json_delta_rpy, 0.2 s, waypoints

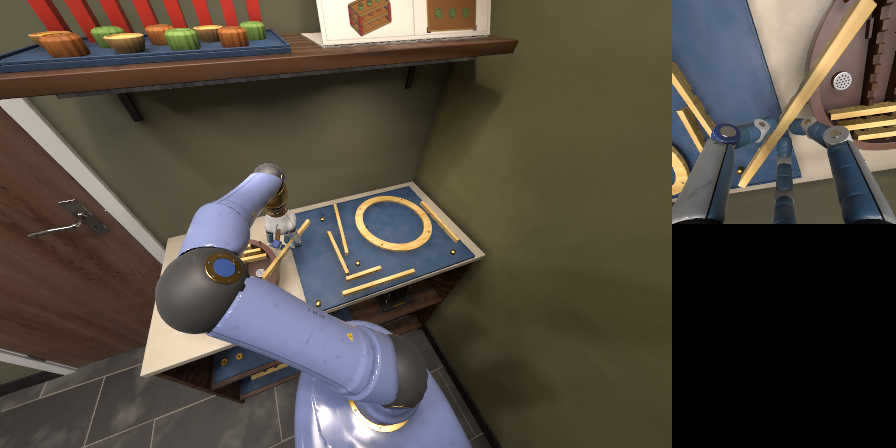R 488 124 964, 0 -1 -100, 70 71 0, 15, tips 0 -17 147, 11 8 146, -13 8 146. Base. Camera 16 124 1531, 65 -23 -73, -33 -94 0

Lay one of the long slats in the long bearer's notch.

{"arm": {"position": {"x": 5.2, "y": 35.6, "z": 0.8}, "rotation": {"roll": 0.5, "pitch": -0.1, "yaw": -9.5}, "thumb": {"thumb_x": 0.0, "thumb_y": 1.0, "thumb_z": -1.0}, "index": {"index_x": 0.3, "index_y": -1.2, "index_z": -0.9}, "middle": {"middle_x": -1.0, "middle_y": -1.0, "middle_z": 0.0}}, "base": {"forward": -0.1, "left": 0.1, "turn_left": 0.0}}
